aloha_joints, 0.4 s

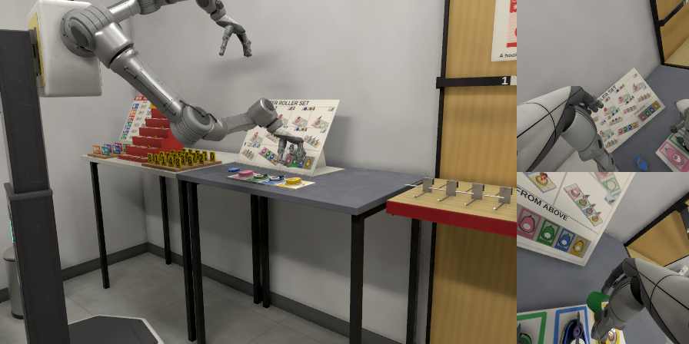R joints 34 22 -28 72 1 -75 52, 743 -311 918, -5 -12 -99, 92 -40 0, 22, tips 15 21 123, 19 70 124, 7 48 68, -12 46 60. L joints 114 37 -89 78 -95 72 -112, 675 -40 1347, 0 0 -100, -100 0 0, 104, tips 9 10 133, 25 -112 135, 7 -113 135, -11 -113 131. Torso joints 893. Base. Camera -223 -1518 1196, 55 81 -19, 83 -56 -3
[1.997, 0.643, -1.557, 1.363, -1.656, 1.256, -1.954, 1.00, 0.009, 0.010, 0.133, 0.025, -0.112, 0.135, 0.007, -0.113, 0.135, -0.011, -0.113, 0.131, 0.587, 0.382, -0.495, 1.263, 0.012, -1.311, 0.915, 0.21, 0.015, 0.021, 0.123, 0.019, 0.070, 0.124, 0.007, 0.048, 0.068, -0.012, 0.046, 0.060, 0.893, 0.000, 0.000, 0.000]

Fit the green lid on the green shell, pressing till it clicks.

[1.997, 0.644, -1.557, 1.364, -1.656, 1.256, -1.953, 1.00, 0.009, 0.010, 0.133, 0.025, -0.112, 0.135, 0.007, -0.113, 0.135, -0.011, -0.113, 0.131, 0.618, 0.264, -0.482, 1.197, -0.137, -1.492, 1.158, 0.07, 0.019, 0.035, 0.120, 0.021, 0.057, 0.118, 0.007, 0.048, 0.068, -0.012, 0.046, 0.060, 0.893, 0.000, 0.000, 0.000]
